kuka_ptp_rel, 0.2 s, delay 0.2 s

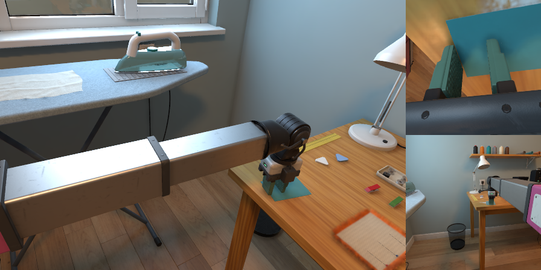R joints -39 92 226 208 0 -91 98, 699 614 767, 1 1 -100, 86 51 1, 30. Camera 576 1 1288, -12 83 -54, 97 21 9

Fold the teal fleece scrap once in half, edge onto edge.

PTP_REL {A1 0.03, A2 -0.14, A3 -0.2, A4 -0.2, A5 0.01, A6 0.13, A7 -0.04}
